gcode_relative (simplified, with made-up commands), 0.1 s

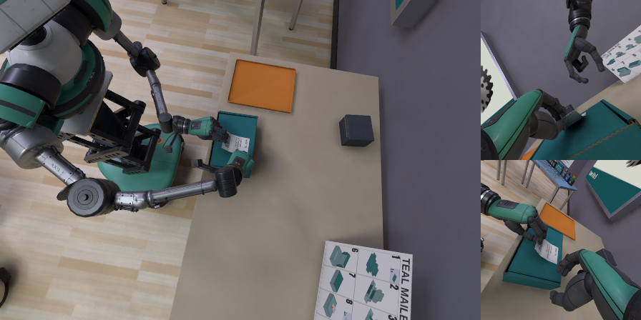R 625 -165 944, 0 0 -100, 26 96 0, 36, tips 15 21 125, 24 73 125, 6 73 125, -10 40 66, -21 39 60. L 558 -47 896, 79 2 -62, -62 -3 -79, 0, tips 15 -44 123, 24 -55 124, 6 -55 124, -10 -43 56, -22 -42 51. Base. Camera 643 -418 1756, -1 33 -94, 98 17 5

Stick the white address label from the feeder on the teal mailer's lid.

T2 G91 G1 X-1.4 Y-0.3 Z-6.2
